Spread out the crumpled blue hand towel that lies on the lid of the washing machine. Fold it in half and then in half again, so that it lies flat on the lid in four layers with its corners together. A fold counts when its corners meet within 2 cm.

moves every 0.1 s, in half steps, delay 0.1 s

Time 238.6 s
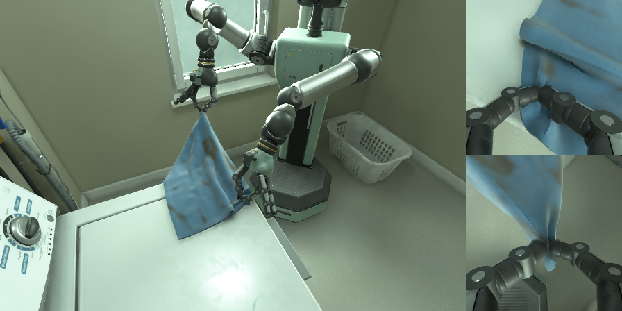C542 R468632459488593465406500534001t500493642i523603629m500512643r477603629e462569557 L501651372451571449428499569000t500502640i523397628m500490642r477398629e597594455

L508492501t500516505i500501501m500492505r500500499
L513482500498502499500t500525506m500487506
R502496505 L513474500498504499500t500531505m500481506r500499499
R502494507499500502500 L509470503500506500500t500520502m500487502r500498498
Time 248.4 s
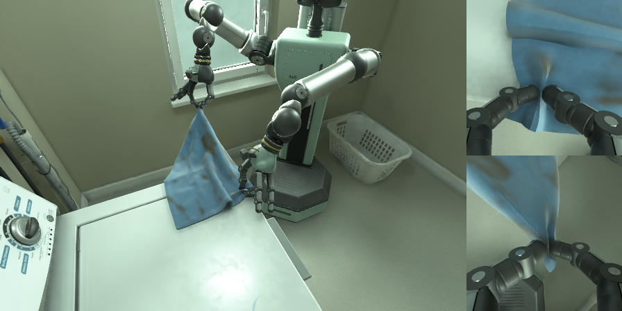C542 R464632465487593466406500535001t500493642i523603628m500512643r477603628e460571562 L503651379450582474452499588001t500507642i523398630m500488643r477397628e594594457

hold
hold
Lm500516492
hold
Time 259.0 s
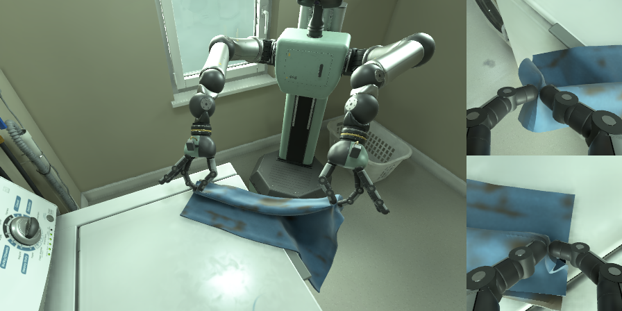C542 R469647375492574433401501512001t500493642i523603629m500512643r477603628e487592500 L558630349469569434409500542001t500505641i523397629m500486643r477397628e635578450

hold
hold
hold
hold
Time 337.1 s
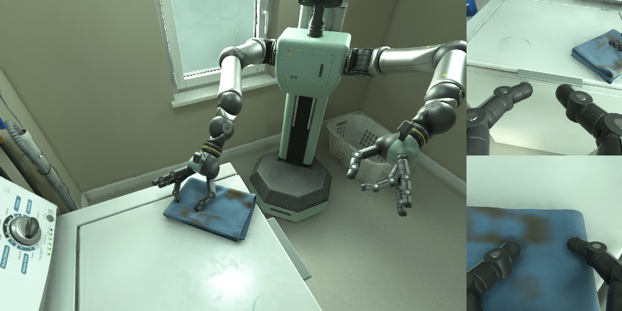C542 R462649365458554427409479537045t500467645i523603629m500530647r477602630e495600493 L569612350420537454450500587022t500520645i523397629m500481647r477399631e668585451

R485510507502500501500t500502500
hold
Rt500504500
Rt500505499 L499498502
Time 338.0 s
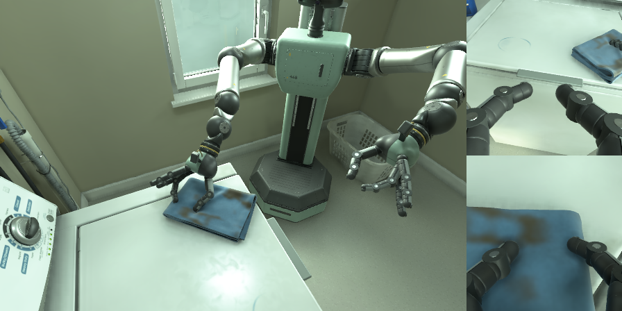C542 R461649365459554427409480536046t500466645i523603629m500530647r477602630e494600494 L569612350420537454450500587022t500520645i523397629m500481647r477399631e668585451

R486510508
R484508509t500507499
R484508509t500507499
R483508511
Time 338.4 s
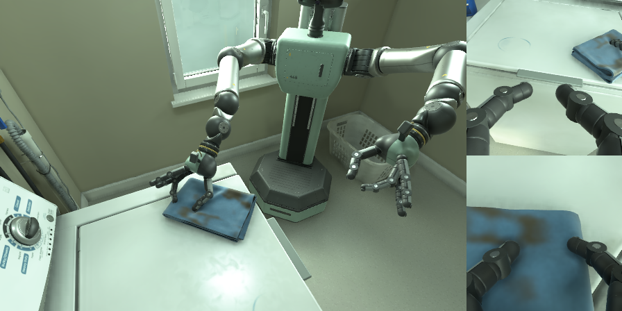C542 R460649365459554427409480536045t500467645i523603629m500530647r477602630e494600494 L569612350420537454450500587022t500520645i523397629m500481647r477399631e668585451

Rt500507499
Rt500507499
R491508507
hold
hold
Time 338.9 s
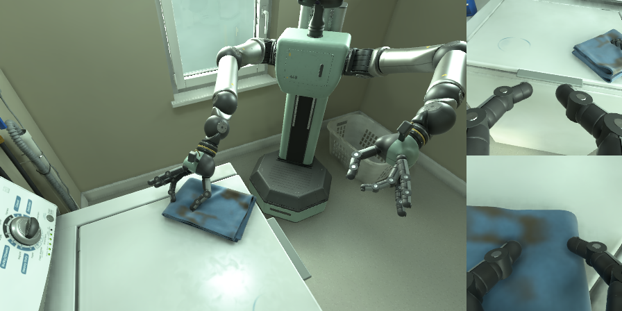C542 R460649366459554427409479536043t500469645i523603629m500530647r477602630e493600494 L569612350420537454450500587022t500520645i523397629m500481647r477399631e668585451

hold
R494504506
R497500508
R502500507t500505500
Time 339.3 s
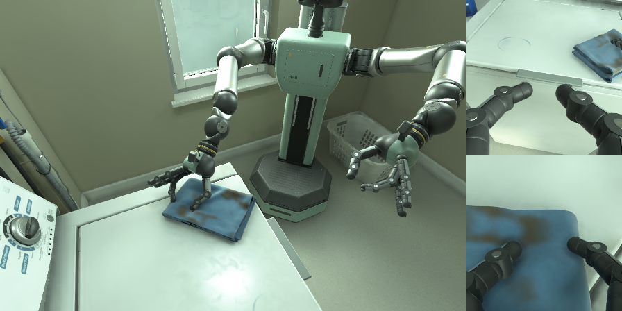C542 R460649366458554427409479536042t500470645i523603629m500530647r477602630e494600494 L569612350420537454450500587022t500520645i523397629m500481647r477399631e668585451

R504498506
R509498503t500503500
R511498504t500501500
R509496503t500499500
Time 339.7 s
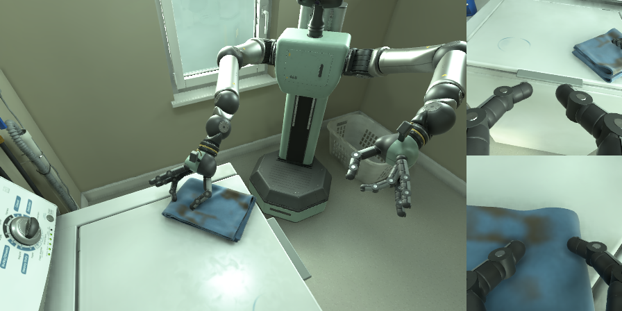C542 R461649366458554428410479537038t500474645i523603629m500530647r477602630e495599494 L568612350420537454450500587022t500520645i523397629m500481647r477399631e668585451

R507488505t500497501 L499498504
R506476506t500496501
R509462510t500495501
R520448516499500496500t500496500
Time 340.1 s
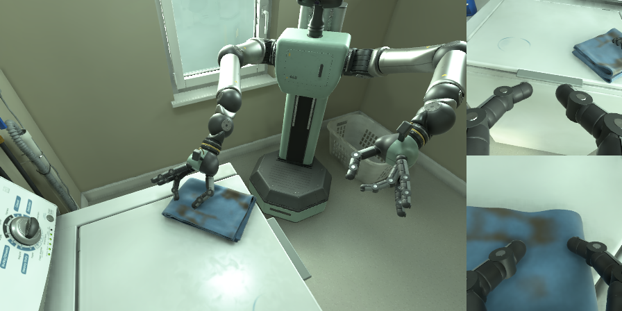C542 R463645366458554428409478537040t500472645i523603629m500530647r477602630e495596494 L568612350420537454450500587022t500520645i523397629m500481647r477399631e668585451

R533438521498498493500
R544434525497498490500
R554436528497498486500e491468518
R560442528497498486500
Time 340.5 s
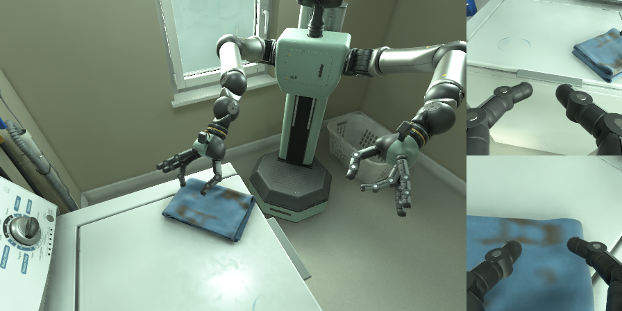C542 R471632370462556426408484536043t500469645i523603629m500530647r477602630e493587499 L568612350420537454450500587022t500520645i523397629m500481647r477399631e668585451

R557448529497498486500 L501498503
R556452527498498487500
R551458525498498487500
R543466522500498489500
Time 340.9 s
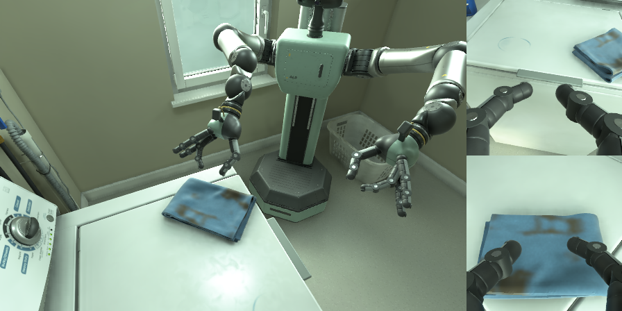C542 R484621375469558424406495535043t500469645i523603629m500530647r477602630e491580504 L569612350420537454450500587022t500520645i523397629m500481647r477399631e668585451

R532472518499498491500
R517486511
hold
L497498503
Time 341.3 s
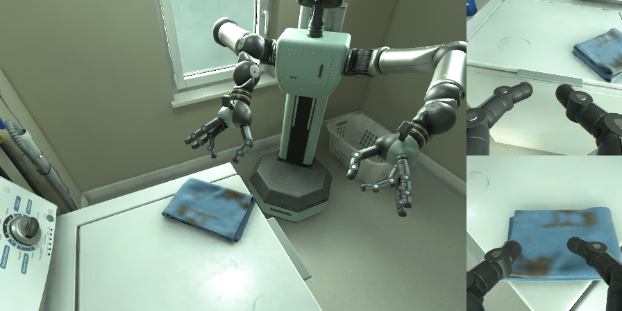C542 R490617378472558424406500534044t500469645i523603629m500530647r477602630e491578505 L569612350420537454450500587022t500520645i523397629m500481647r477399631e668585451

hold
hold
hold
hold
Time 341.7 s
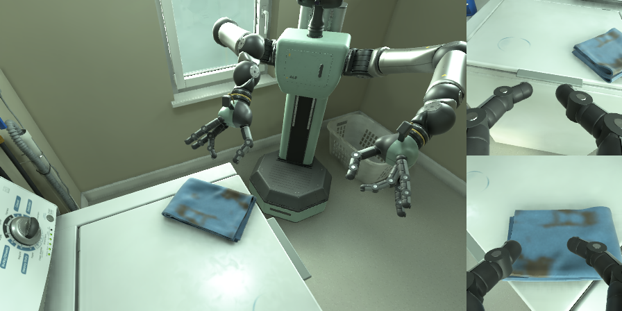C542 R490617378472559424406500534044t500468645i523603629m500530647r477602630e491578505 L568612350420537454450500587022t500520645i523397629m500481647r477399631e668585451

R499498502
hold
hold
hold
R504518499506502502500t500504500m500496500
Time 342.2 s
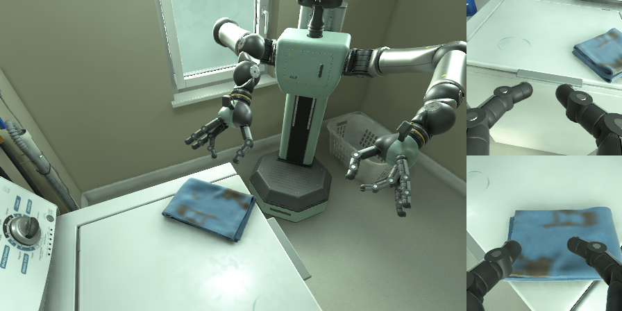C542 R490617377472559424406500534044t500469645i523603629m500530647r477602630e491578505 L568612350420537454450500587022t500520645i523397629m500481647r477399631e668585451

R509540493513504505500t500507500m500492500
R514556486518504504500t500510500m500490500
R513562481519504505500t500505499i500499501m500494498r500500499
R513562481519504505500t500514495i500495504m500480492r500498501
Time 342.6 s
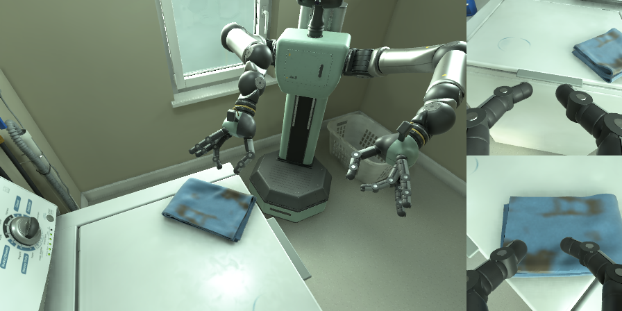C542 R493629374468567432407492536027t500476645i523603629m500521646r477601630e503583497 L568612350420537454450500587022t500520645i523397629m500481647r477399631e668585451

R512556485518504504500t500502500i500499500m500498500r500501499
R510548489512504502500t500501500i500501499m500500501
R506538494508504501500t500509497i500499501m500489496r500502498
R503532499506502500500t500499501i500502499m500503502r500504497
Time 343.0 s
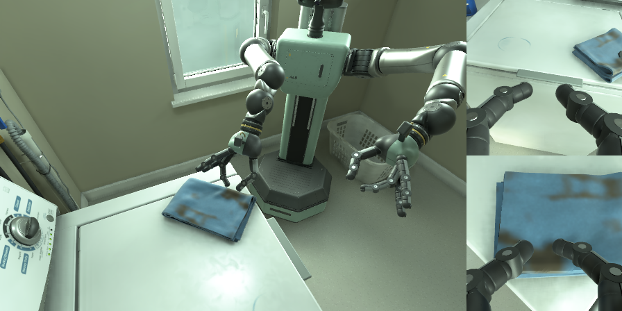C542 R495640370465573441408487537013t500482643i523601630m500513644r477599632e519594488 L568612350420537454450500587022t500520645i523397629m500481647r477399631e668585451

R504530501t500501500i500501500m500498500r500503497
R501530504t500496502m500509503
R499526508m500505502r500504496
R502516511
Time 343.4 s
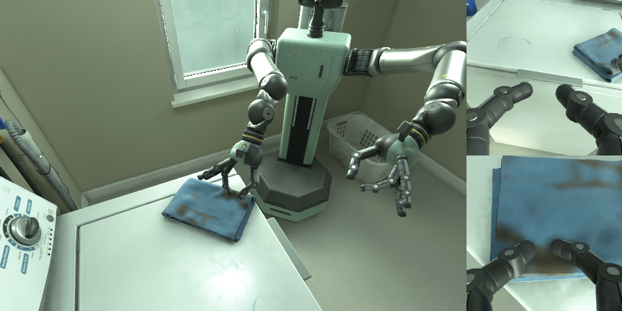C542 R495646370465573442408486537017t500482644i523602630m500516646r477599633e520598487 L568612350420537454450500587022t500520645i523397629m500481647r477399631e668585451

R506506513r500504496
R508500514
R508498514
R505500510
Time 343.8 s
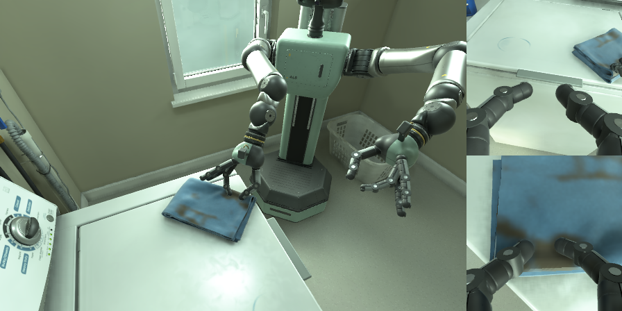C542 R497647371465573442408486537019t500481644i523602630m500518647r477598633e516595488 L568612350420537454450500587022t500520645i523397629m500481647r477399631e668585451

R502500507r500504496
hold
hold
Rr500504496
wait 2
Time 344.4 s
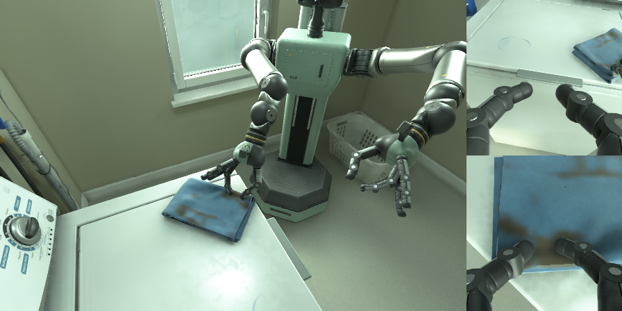C542 R497647371465573442408486537019t500481644i523602630m500518647r477598633e516595488 L568612350420537454450500587022t500520645i523397629m500481647r477399631e668585451

R499498508r500506494
hold
R498498506r500504496
Rr500504496
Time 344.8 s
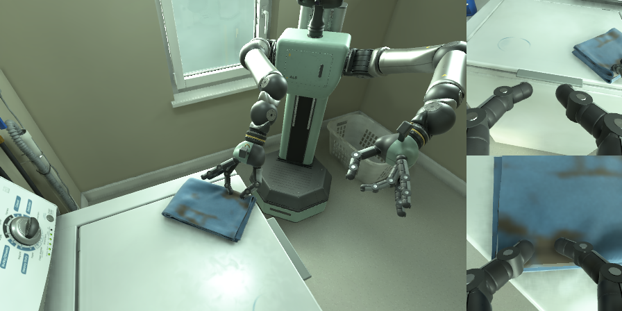C542 R497647372465573442408486537019t500481644i523602630m500518647r477599632e516595488 L568612350420537454450500587022t500520645i523397629m500481647r477399631e668585451

hold
R497488503r500504496
R493476502
R484476492496500505500
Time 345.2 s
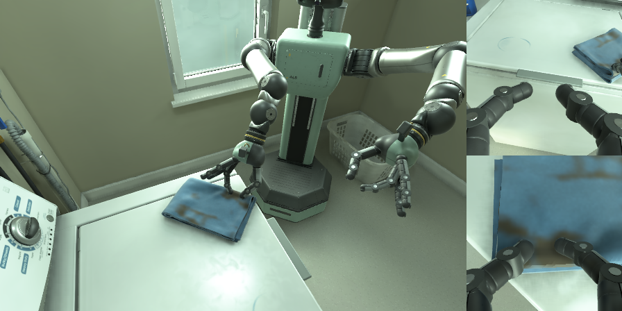C542 R497645371465574442408486537019t500481644i523602630m500518647r477598633e518595488 L568612350420537454450500587022t500520645i523397629m500481647r477399631e668585451

R477484481492498510500
R475500476490498511500r500504496
R476514478490498511500
R483524488
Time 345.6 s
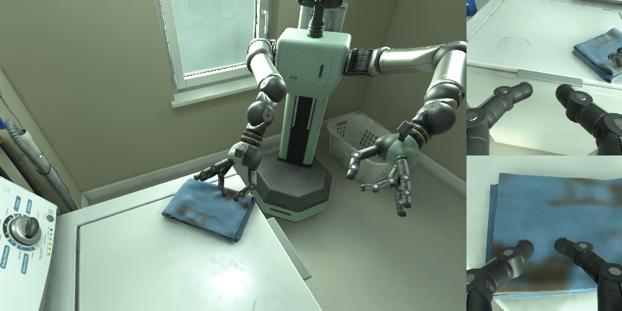C542 R492645365461567437409481537019t500481644i523602630m500518647r477598633e521600486 L568612350420537454450500587022t500520645i523397629m500481647r477399631e668585451

R492526499497500503500
R499522504r500504496
R499516508
R503510510
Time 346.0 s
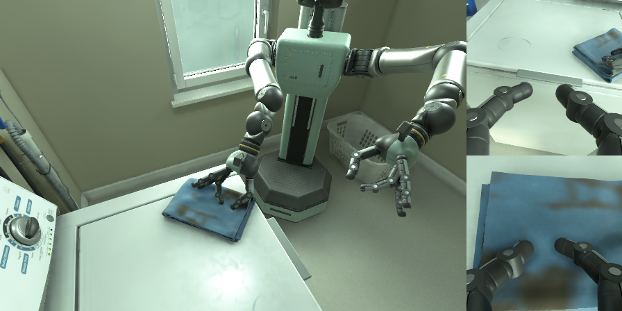C542 R491649364460565436409481537019t500481644i523602630m500518647r477598633e520602486 L568612350420537454450500587022t500520645i523397629m500481647r477399631e668585451

R507506511t500499501 L499498502
R509506510r500504496
R511504510t500498501
R511504510
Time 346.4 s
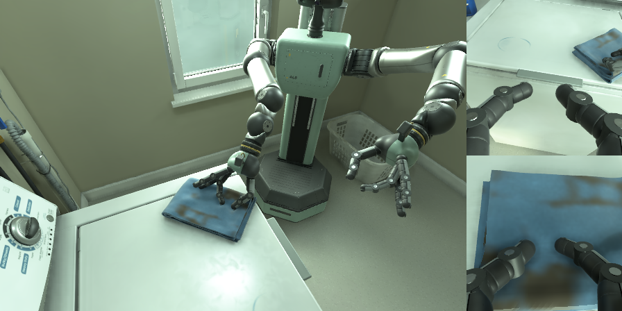C542 R492649365459565436409481538017t500483644i523602630m500518647r477597634e518601486 L568612350420537454450500587022t500520645i523397629m500481647r477399631e668585451

Rt500496502
R504504508
Rt500495502r500504496
Rm500500499
R506504506t500494501
R509504505
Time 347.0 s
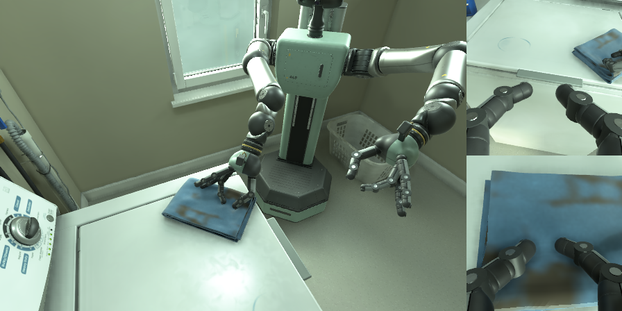C542 R493649365460565436409481538017t500483645i523602630m500518646r477597634e518600486 L568612350420537454450500587022t500520645i523397629m500481647r477399631e668585451

R509500505t500493501r500504497
R506494506
R504478508t500493502
R501462509m500500501r500504496
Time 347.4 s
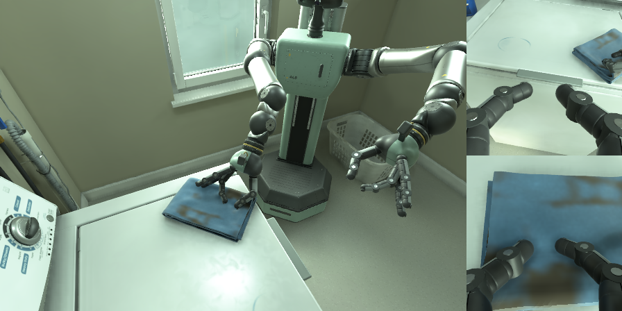C542 R494647365460566436409481537021t500479645i523602630m500518646r477599632e520600486 L569612350420537454450500587022t500520645i523397629m500481647r477399631e668585451

R496446518497498497500
R490436526494498494500t500502499r500504497
R484428537491498490500t500504499r500502498
R487426540491498490500r500503497
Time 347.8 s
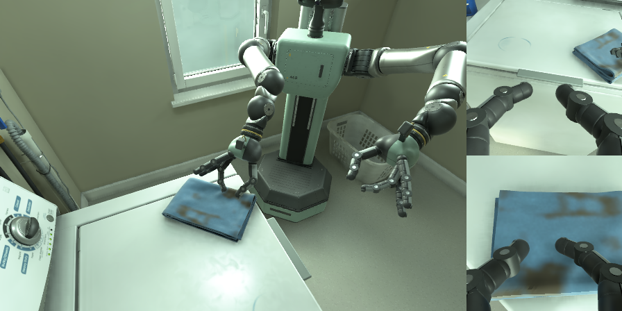C542 R493635369463564433408486537023t500477646i523602630m500518647r477601631e510589492 L568612350420537454450500587022t500520645i523397629m500481647r477399631e668585451

R487426542491496490500
R491432542490496488500
R488438538490496486500
R488446534493496489500
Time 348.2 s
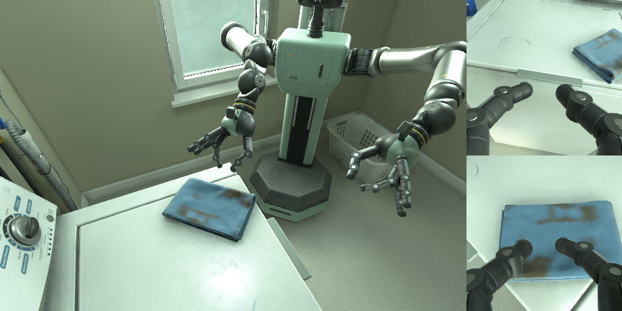C542 R490620377470562427406497535021t500479645i523602630m500518647r477602629e495579502 L569612350420537454450500587022t500520645i523397629m500481647r477399631e668585451

R492468523496498494500
hold
hold
hold
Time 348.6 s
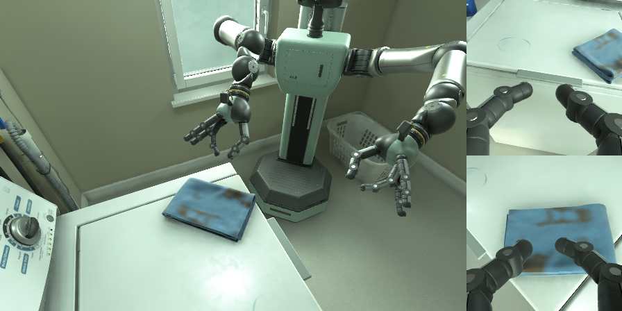C542 R489616379473561426406500534021t500479645i523602630m500518647r477603629e492577506 L568612350420537454450500587022t500520645i523397629m500481647r477399631e668585451

hold
hold
hold
hold
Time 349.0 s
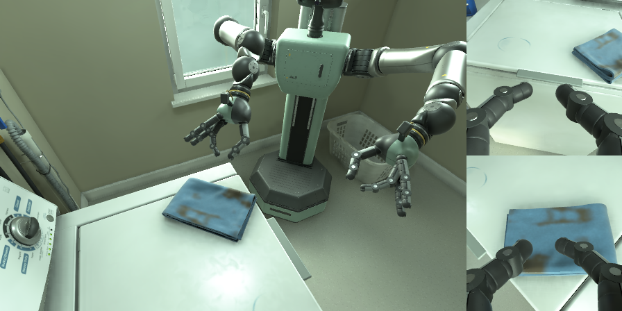C542 R489616379473561426406500534021t500479645i523602630m500518647r477603629e492577505 L568612350420537454450500587022t500520645i523397629m500481647r477399631e668585451

hold
hold
hold
hold
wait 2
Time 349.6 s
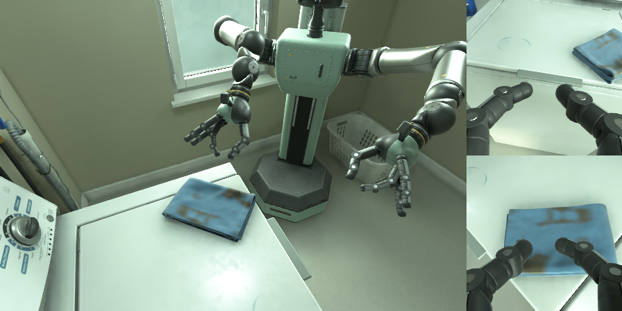C542 R489616379473561426406500534021t500479645i523602630m500518647r477603629e492577505 L568612350420537454450500587022t500520645i523397629m500481647r477399631e668585451

hold
hold
hold
hold
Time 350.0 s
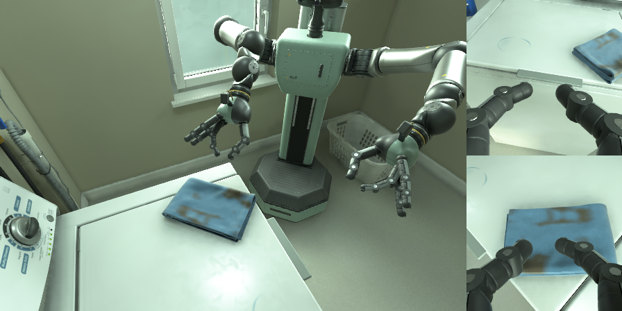C542 R489616379473561426406500534021t500479645i523602630m500518647r477603629e492577505 L568612350420537454450500587022t500520645i523397629m500481647r477399631e668585451

done
